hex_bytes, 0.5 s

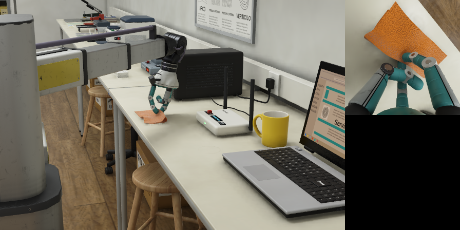R -49 485 1765, -22 97 -7, -44 -4 90, 14, tips 0 28 100, 9 3 146, -7 3 146. Camera 510, 0 27 96, 100 0 0

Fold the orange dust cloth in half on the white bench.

75C7DE7517D79C0A02FFF80080C7FE800800800800800800
